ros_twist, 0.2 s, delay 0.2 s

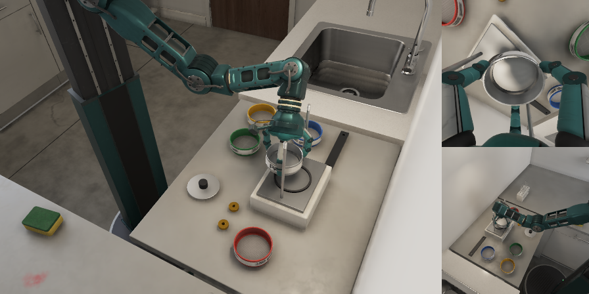R 569 186 138, 2 -4 -100, -52 85 -5, 97, tips 0 -59 153, 48 28 153, -48 28 153. Base. Camera 1045 -403 932, -56 43 -71, 66 75 -7

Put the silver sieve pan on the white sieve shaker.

twist: {linear: {x: 0.045, y: -0.021, z: -0.044}, angular: {x: 0.06, y: 0.06, z: 0.69}}
gripper: {position: 0.082}
thumb: {thumb_x: 0.000, thumb_y: 0.000, thumb_z: 0.000}
index: {index_x: 0.002, index_y: -0.005, index_z: 0.000}
middle: {middle_x: 0.000, middle_y: 0.000, middle_z: 0.000}
cmd_vel: {linear: {x: 0.000, y: 0.000}, angular: {z: 0.00}}
